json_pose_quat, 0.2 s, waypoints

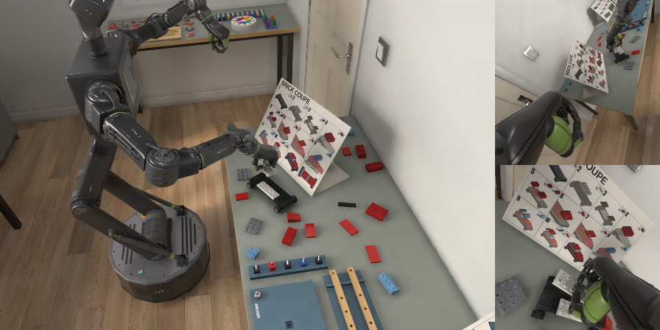R 549 -253 102, -1 1 -100, 94 35 -1, 8, tips 17 31 107, 18 63 107, 6 45 62, -10 43 56, -22 42 51. L 446 268 325, 0 -1 -100, -77 64 -1, 0, tips 17 -42 106, 20 -51 108, 7 -45 64, -10 -42 57, -21 -42 52. Base. Camera 388 -1266 1061, 7 73 -68, 99 -14 -5
{"right": {"position": [0.549, -0.253, 0.102], "rotation": [0.007, -0.568, -0.823, 0.000], "gripper": 0.008, "thumb": [0.017, 0.031, 0.107], "index": [0.018, 0.063, 0.107], "middle": [0.006, 0.045, 0.062], "ring": [-0.010, 0.043, 0.056], "little": [-0.022, 0.042, 0.051]}, "left": {"position": [0.446, 0.268, 0.325], "rotation": [0.000, -0.423, 0.906, -0.003], "gripper": 0.000, "thumb": [0.017, -0.042, 0.106], "index": [0.020, -0.051, 0.108], "middle": [0.007, -0.045, 0.064], "ring": [-0.010, -0.042, 0.057], "little": [-0.021, -0.042, 0.052]}, "base": [0.000, 0.000, 0.000]}

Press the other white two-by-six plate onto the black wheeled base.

{"right": {"position": [0.572, -0.284, 0.076], "rotation": [0.004, -0.526, -0.850, -0.003], "gripper": 0.000, "thumb": [0.018, 0.036, 0.104], "index": [0.019, 0.057, 0.105], "middle": [0.006, 0.044, 0.063], "ring": [-0.011, 0.043, 0.056]}, "left": {"position": [0.445, 0.269, 0.325], "rotation": [0.000, -0.422, 0.906, -0.003], "thumb": [0.021, -0.062, 0.091], "index": [0.023, -0.032, 0.093], "little": [-0.022, -0.042, 0.052]}}
